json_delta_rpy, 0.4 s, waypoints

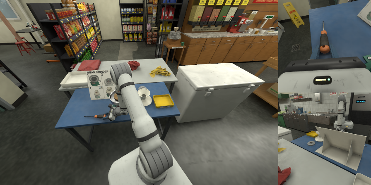R 563 154 819, 45 74 -50, 85 -52 0, 33. Camera -4 110 1558, 64 -35 -68, -48 -88 0

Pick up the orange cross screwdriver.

{"arm": {"position": {"x": -3.3, "y": 2.9, "z": 6.6}, "rotation": {"roll": 0.0, "pitch": -0.1, "yaw": -1.4}, "grip": 0.26}}
